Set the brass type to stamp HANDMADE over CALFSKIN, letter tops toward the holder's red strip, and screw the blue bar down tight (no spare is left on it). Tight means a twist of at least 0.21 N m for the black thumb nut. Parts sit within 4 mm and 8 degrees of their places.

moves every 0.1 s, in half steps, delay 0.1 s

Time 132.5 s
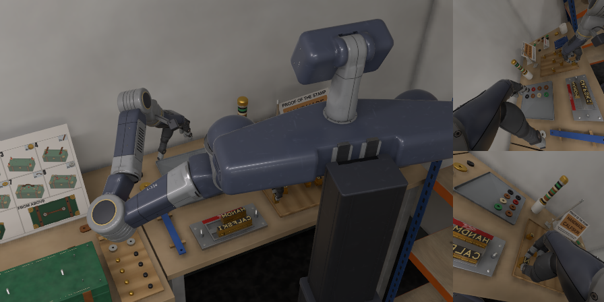C542 R534814551500600500471501596003t515534624i516559626m506544564r490541557l478541552e617768550 L462761548500600500440500420096t515512623i521394624m504394625r487393622l472396602e436740458

R399494438501486503500e390504492
R398496440501486503500r499502499e390494492
R398496442499488502500e391484489
R400498443499490502500e396478482
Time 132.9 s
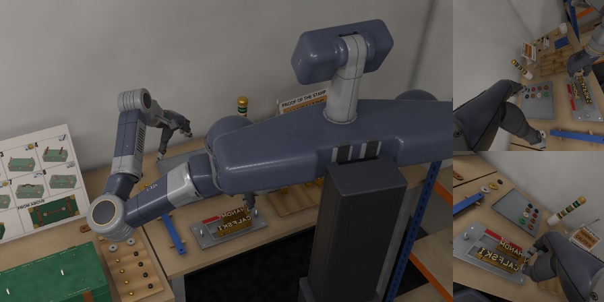C542 R512813538500600500462500593003t515534624i516559626m506545563r490542556l478542551e592769548 L462761547500600500440500420096t515512623i521394624m504394625r487393622l472396602e436740458

R406502447501490503500e406476477
R421510454501492503500e422478474
R453528472
R484542490
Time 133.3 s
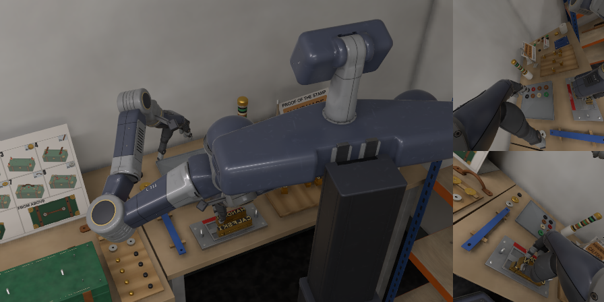C542 R492815527501600500456501590003t515534624i516559626m506545563r490543556l478542551e572765542 L462761547500600500440500420096t515512623i521394624m504394625r487393622l472396602e436740458

R502544501
R505534504
R504518501
hold
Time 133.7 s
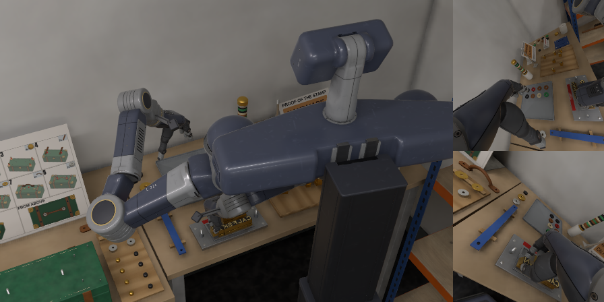C542 R490823526500600500456500590003t515534624i516559626m506545563r490543556l478542551e571766539 L462761548500600500440500420096t515512623i521394624m504394625r487393622l472396602e436740459

hold
hold
hold
hold
